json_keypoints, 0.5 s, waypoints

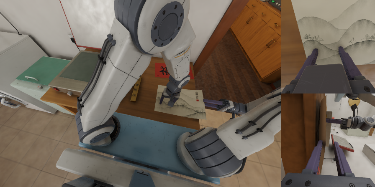R 570 -308 816, 0 100 0, 0 0 100, 30. L 524 -86 793, 0 0 -100, 0 -100 0, 56. Camera 227 15 1335, 52 12 -84, 22 -98 0
{"right": {"points": [569.9, -428.4, 816.5, 570.4, -308.4, 791.6, 570.3, -308.4, 841.3]}, "left": {"points": [523.7, -86.1, 912.9, 523.9, -124.1, 793.0, 523.6, -48.1, 792.9]}}

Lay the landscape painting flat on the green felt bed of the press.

{"right": {"points": [570.1, -377.2, 816.7, 570.7, -257.2, 792.1, 570.7, -257.3, 841.8]}, "left": {"points": [523.3, -86.2, 909.8, 523.3, -124.2, 789.8, 523.1, -48.2, 789.8]}}
